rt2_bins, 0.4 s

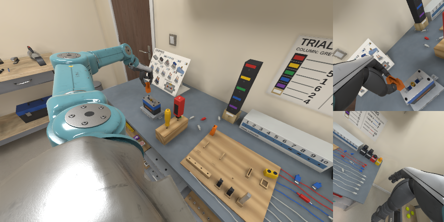R 369 -448 405, 0 0 -100, 100 0 0, 96, tips 15 -12 123, 21 106 124, 4 106 125. L 326 744 204, 0 0 -100, -98 -18 0, 10, tips 15 -30 124, 16 -65 125, 6 -45 63. Base. Head 61 40. Camera 87 74 582, 37 67 -65, 87 -49 0

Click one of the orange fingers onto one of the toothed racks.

0 128 128 128 128 128 128 0 128 128 128 128 128 128 128 128 128 125 131 116 128 129 133 255 128 128 128 128 128 128 128 128 128 128 128 128 128 128
